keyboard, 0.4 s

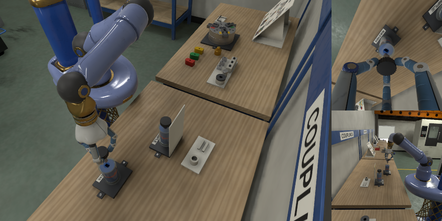R -210 589 334, 4 99 -14, 94 -9 -32, 39, tips 0 -30 147, 25 14 146, -20 12 146. Base. Camera 783, -1 75 66, 100 1 0

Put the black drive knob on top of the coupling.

> a2 f5 x15
